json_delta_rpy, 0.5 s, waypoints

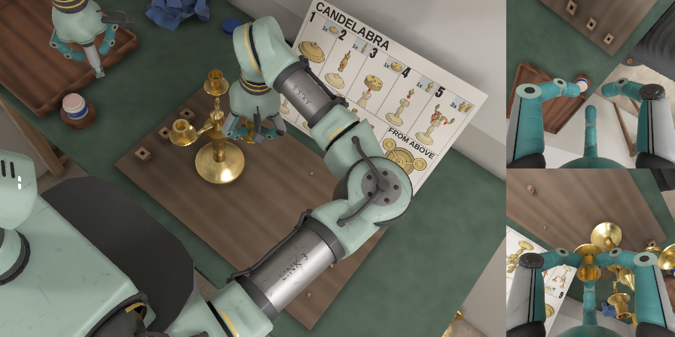R 479 -8 216, -2 4 -100, -23 97 4, 21, tips 0 -22 131, 16 7 131, -15 6 131. L 371 305 271, 0 0 -100, -43 -90 0, 35, tips 0 25 132, 22 -12 132, -22 -12 132. Base. Camera 73 -321 1011, 38 28 -88, 64 -77 3

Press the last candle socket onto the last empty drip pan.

{"right": {"position": {"x": 0.4, "y": -0.7, "z": 6.0}, "grip": 0.04, "thumb": {"thumb_x": 0.0, "thumb_y": 8.1, "thumb_z": -3.8}, "index": {"index_x": -9.9, "index_y": -7.8, "index_z": -6.6}, "middle": {"middle_x": 7.0, "middle_y": -4.2, "middle_z": -4.2}}, "left": {"position": {"x": -0.6, "y": -0.1, "z": 0.4}, "thumb": {"thumb_x": 0.0, "thumb_y": 0.2, "thumb_z": -0.7}, "index": {"index_x": 0.1, "index_y": 0.3, "index_z": -0.5}, "middle": {"middle_x": 0.3, "middle_y": -0.2, "middle_z": -0.3}}, "base": {"forward": -0.1, "left": 0.1, "turn_left": 0.0}}
